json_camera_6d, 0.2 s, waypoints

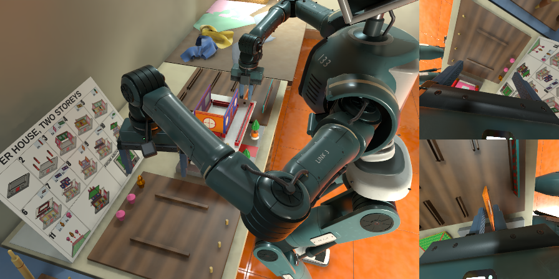R 135 -159 1230, 0 76 66, 95 20 -23, 18. L -115 64 714, 1 76 65, -100 -5 7, 110. Base. Camera 749, 0 -76 -65
{"right": {"position": [0.135, -0.159, 1.230], "rotation": [0.304, -0.624, 0.719, 0.953, 0.198, -0.231], "gripper": 0.018}, "left": {"position": [-0.115, 0.064, 0.714], "rotation": [-0.088, 0.653, -0.753, -0.996, -0.053, 0.070], "gripper": 0.110}, "base": [0.000, 0.000, 0.000]}

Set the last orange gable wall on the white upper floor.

{"right": {"position": [0.134, -0.159, 1.230], "rotation": [0.297, -0.626, 0.721, 0.955, 0.193, -0.225], "gripper": 0.002}, "left": {"position": [-0.115, 0.063, 0.714], "rotation": [-0.088, 0.653, -0.753, -0.996, -0.053, 0.070], "gripper": 0.110}, "base": [0.000, 0.000, 0.000]}
